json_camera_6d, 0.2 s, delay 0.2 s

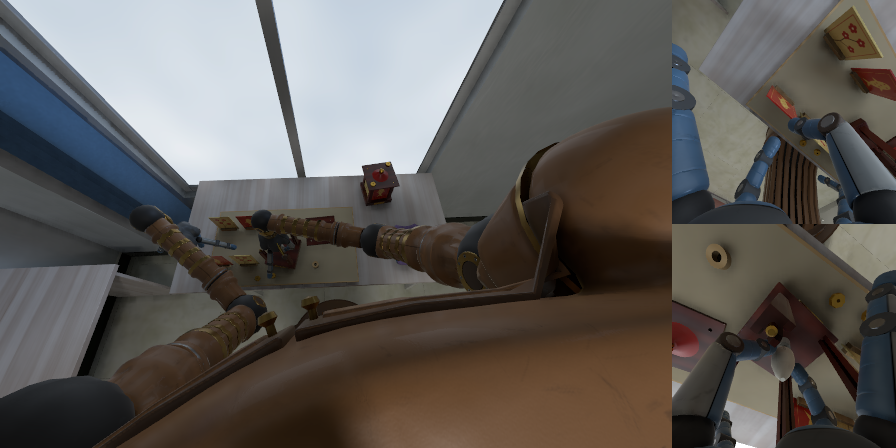R -265 111 1063, 0 43 90, -98 -19 9, 35, tips 0 -28 177, 141 0 162, 0 27 177, -145 0 158. L -561 107 920, 0 44 90, -4 -90 44, 24, tips 0 22 179, 145 0 158, 0 -21 179, -145 0 158. Camera 1846, 0 -44 -90
{"right": {"position": [-0.265, 0.111, 1.063], "rotation": [-0.207, 0.881, -0.425, -0.978, -0.188, 0.088], "gripper": 0.035, "thumb": [0.000, -0.028, 0.177], "index": [0.141, 0.000, 0.162], "middle": [0.000, 0.027, 0.177], "ring": [-0.145, 0.000, 0.158]}, "left": {"position": [-0.561, 0.107, 0.920], "rotation": [-0.999, 0.039, -0.022, -0.045, -0.899, 0.436], "gripper": 0.024, "thumb": [0.000, 0.022, 0.179], "index": [0.145, 0.000, 0.158], "middle": [0.000, -0.021, 0.179], "ring": [-0.145, 0.000, 0.158]}}

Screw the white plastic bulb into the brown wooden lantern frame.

{"right": {"position": [-0.264, 0.110, 1.063], "rotation": [0.142, 0.889, -0.435, -0.990, 0.127, -0.064], "gripper": 0.040, "thumb": [0.000, -0.030, 0.179], "index": [0.143, 0.000, 0.160], "middle": [0.000, 0.029, 0.179], "ring": [-0.148, 0.000, 0.156]}, "left": {"position": [-0.561, 0.107, 0.920], "rotation": [-0.999, 0.039, -0.023, -0.045, -0.898, 0.437], "gripper": 0.023, "thumb": [0.000, 0.022, 0.179], "index": [0.146, 0.000, 0.158], "middle": [0.000, -0.021, 0.179], "ring": [-0.146, 0.000, 0.158]}}
